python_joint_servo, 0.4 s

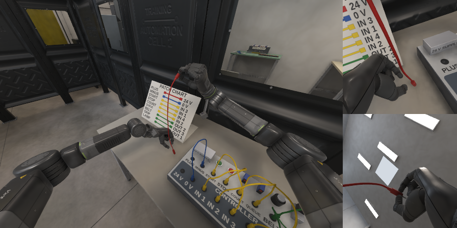R joints 76 30 -66 71 26 64 26, 548 -25 1254, 33 90 29, -63 -2 78, 1, tips 17 34 107, 19 55 108, 7 45 63, -10 43 56, -22 42 51. L joints 65 34 -73 91 79 -45 17, 508 8 870, -19 -36 -91, -77 63 -9, 8, tips 15 -30 124, 15 -63 125, 6 -44 74, -10 -40 66, -22 -39 59. Torso joints 284. Base. Head 0 34. Camera 106 0 1388, 80 0 -61, 0 -100 0
right.servo_j([1.318, 0.516, -1.147, 1.244, 0.450, 1.117, 0.450])
right.gripper.move(0.001)
right.move_thumb(0.017, 0.034, 0.107)
right.move_index(0.019, 0.055, 0.108)
right.move_middle(0.007, 0.045, 0.063)
right.move_ring(-0.010, 0.043, 0.056)
right.move_little(-0.022, 0.042, 0.051)
left.servo_j([1.141, 0.585, -1.282, 1.587, 1.380, -0.780, 0.290])
left.gripper.move(0.008)
left.move_thumb(0.015, -0.030, 0.124)
left.move_index(0.015, -0.063, 0.125)
left.move_middle(0.006, -0.044, 0.074)
left.move_ring(-0.010, -0.040, 0.066)
left.move_little(-0.022, -0.039, 0.059)
torso.move(0.284)
base.move(0.000, 0.000, 0.000)
head.move(-0.001, 0.601)

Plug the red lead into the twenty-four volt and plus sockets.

right.gripper.move(0.000)
right.move_thumb(0.018, 0.048, 0.101)
right.move_index(0.023, 0.039, 0.094)
right.move_middle(0.007, 0.045, 0.064)
left.servo_j([1.040, 0.596, -1.257, 1.612, 1.405, -0.658, 0.246])
left.move_thumb(0.015, -0.030, 0.125)
left.move_index(0.015, -0.064, 0.126)
left.move_middle(0.006, -0.043, 0.074)
left.move_ring(-0.010, -0.040, 0.067)
left.move_little(-0.021, -0.039, 0.060)
head.move(-0.003, 0.601)
